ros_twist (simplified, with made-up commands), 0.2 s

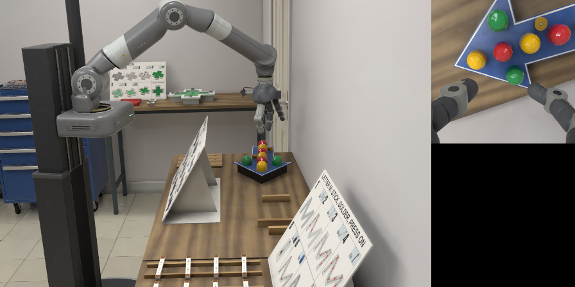R 672 241 205, 0 0 -100, 26 97 0, 59, tips 0 -42 176, 30 124 157, 0 40 178, -30 125 157. Base. Camera 873 -1678 700, -20 94 -28, 98 20 -3

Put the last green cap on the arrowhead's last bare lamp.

finished: true
